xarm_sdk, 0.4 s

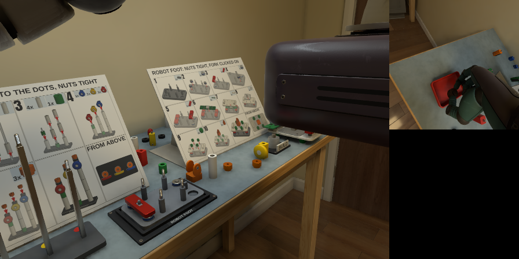R 403 599 47, -23 -11 -97, 87 42 -26, 8, tips 18 30 106, 18 62 108, 6 45 63, -10 43 56, -22 42 51. Base. Camera -6 394 329, 70 -64 -31, -68 -73 -6
arm.set_servo_cartesian([403.0, 599.5, 46.9, -165.1, -0.3, 115.8])
arm.set_gripper_position(72)
arm.move_thumb(17.7, 30.5, 106.5)
arm.move_index(18.0, 62.2, 108.0)
arm.move_middle(6.3, 44.9, 62.6)
arm.move_ring(-10.2, 43.2, 56.0)
arm.move_little(-21.9, 41.9, 51.2)
base.move(0.0, 0.0, 0.0)

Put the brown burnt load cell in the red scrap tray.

arm.set_servo_cartesian([402.7, 600.1, 10.4, -165.0, -0.1, 116.1])
arm.set_gripper_position(0)
arm.move_thumb(17.7, 35.0, 103.6)
arm.move_index(19.4, 55.1, 104.3)
arm.move_middle(6.3, 44.9, 62.5)
arm.move_ring(-10.4, 42.6, 56.2)
arm.move_little(-21.5, 41.9, 51.3)
base.move(-0.2, 0.0, 0.0)
